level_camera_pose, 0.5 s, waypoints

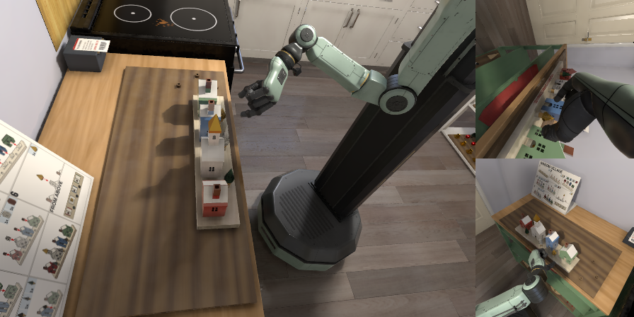R 109 581 683, -76 65 -3, 8 5 -100, 42, tips 20 15 148, 20 98 150, 8 53 90, -13 49 79. Base. Camera 695, 12 78 61, 99 -15 0
R527645421424565497508505400042t500500500i500500500m500500500r500500500 B500500500

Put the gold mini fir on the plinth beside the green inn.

R531640430426567506494503400072t500478500i500520500r500500499
